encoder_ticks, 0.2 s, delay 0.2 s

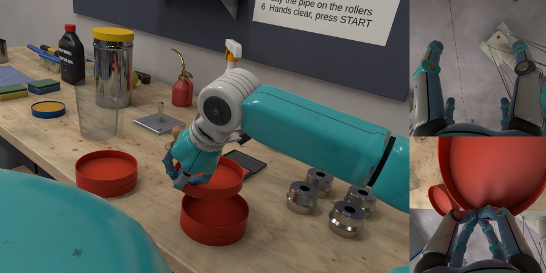R joints 58 59 -51 104 68 -69 -109, 546 -235 1016, 43 24 -87, -88 33 -35, 1, tips 0 -6 122, 9 0 121, 0 8 122, -7 0 122. L joints 94 44 -61 107 -76 101 -5, 385 99 1152, 0 0 -100, 0 -100 0, 126, tips 0 73 123, 73 0 123, 0 -73 123, -73 0 123. Torso joints 506. Camera 23 -197 1348, 90 -13 -42, -9 -99 11
2708,2724,1462,3235,2823,1266,810,1,0,-6,122,9,0,121,0,8,122,-7,0,122,3113,2544,1351,3266,1185,3193,1993,126,0,73,123,73,0,123,0,-73,123,-73,0,123,506

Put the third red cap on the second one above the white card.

2817,2559,1429,3052,2850,1250,687,0,0,13,107,-14,-1,104,-1,-18,101,20,-1,101,3113,2544,1352,3267,1186,3193,1993,126,0,73,123,73,0,123,0,-73,123,-73,0,123,506
